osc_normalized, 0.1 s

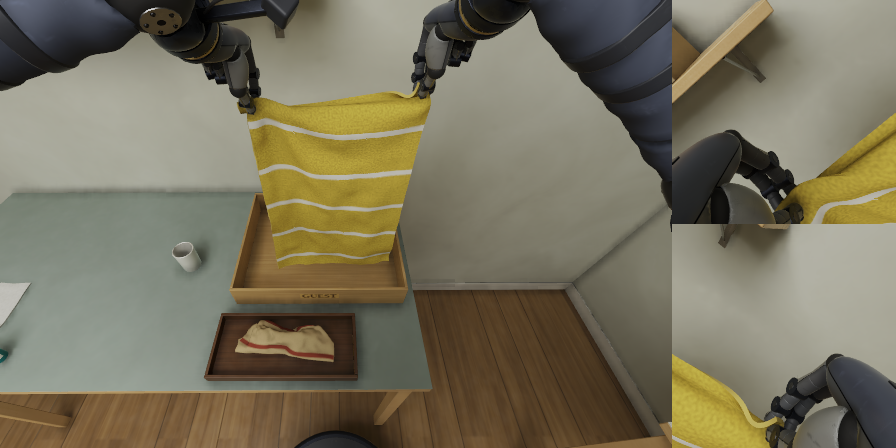R 560 -133 614, 21 0 -98, 98 0 21, 0, tips 19 44 123, 25 55 125, 7 51 123, -10 43 56, -22 42 51. L 560 135 591, 20 0 -98, -98 0 -20, 1, tips 19 -41 123, 23 -59 126, 5 -56 124, -10 -43 56, -22 -42 51. Base. Head 0 49. Camera 129 0 802, 66 0 -75, 0 -100 0

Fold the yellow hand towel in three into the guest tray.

[0.000, 0.001, -0.054, 0.000, 0.000, 0.000, 1.00, 0.000, 0.000, 0.000, 0.000, 0.000, 0.000, 0.000, 0.000, 0.000, 0.000, 0.000, 0.000, 0.000, 0.000, 0.000, 0.001, 0.000, -0.046, 0.000, 0.000, 0.000, 0.99, 0.000, 0.000, 0.000, 0.000, 0.000, 0.000, 0.000, 0.000, 0.000, 0.000, 0.000, 0.000, 0.000, 0.000, 0.000, 0.000, 0.000, 0.000, 0.000, 0.000]
